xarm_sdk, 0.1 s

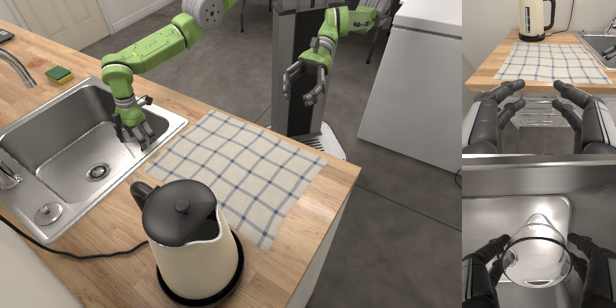R 394 -738 852, 10 -10 -99, 71 70 0, 92, tips 19 -54 147, 18 54 147, -18 54 147, -18 -54 147. L 467 -231 993, 62 -63 -47, -71 -71 0, 45, tips 18 30 147, 18 -31 147, -18 -31 147, -18 31 147. Camera 1114 -477 1511, -67 4 -74, 15 98 -9
right.set_servo_cartesian([394.3, -738.2, 852.3, -179.9, 8.0, 134.7])
right.set_gripper_position(619)
right.move_thumb(18.5, -54.0, 146.5)
right.move_index(18.4, 53.9, 146.7)
right.move_middle(-18.4, 54.2, 146.6)
right.move_ring(-18.4, -53.7, 147.0)
left.set_servo_cartesian([466.6, -231.3, 993.3, 179.8, -62.1, -44.8])
left.set_gripper_position(303)
left.move_thumb(18.4, 30.3, 146.6)
left.move_index(18.4, -30.6, 146.5)
left.move_middle(-18.4, -30.6, 146.5)
left.move_ring(-18.4, 30.6, 146.5)

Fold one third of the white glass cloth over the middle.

right.set_servo_cartesian([394.3, -738.4, 852.4, -179.8, 8.0, 134.6])
right.set_gripper_position(622)
right.move_thumb(18.5, -53.9, 146.6)
right.move_index(18.4, 54.1, 146.7)
right.move_middle(-18.4, 53.7, 146.5)
right.move_ring(-18.4, -54.1, 146.9)
left.set_gripper_position(304)
left.move_thumb(18.4, 30.5, 147.3)
left.move_index(18.4, -31.0, 146.9)
left.move_middle(-18.4, -31.0, 146.9)
left.move_ring(-18.4, 30.9, 146.9)
